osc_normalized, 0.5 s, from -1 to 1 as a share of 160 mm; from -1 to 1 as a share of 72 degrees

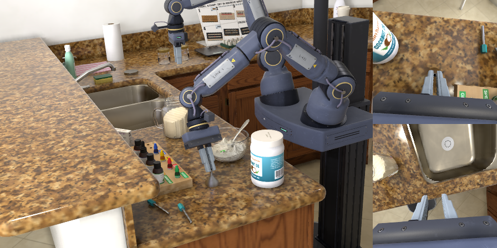R 414 -366 239, 0 1 -100, -18 -98 -1, 29. L 591 273 57, 0 50 -86, 100 -1 -1, 6. Base. Camera 1148 1483 732, -35 -86 -37, -91 40 -7

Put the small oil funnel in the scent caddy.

[-0.041, 0.495, 0.053, 0.092, 0.230, -0.309, -0.13, -0.227, -0.295, 0.539, -0.304, 0.003, -0.001, 0.99, 0.000, 0.000, 0.000]
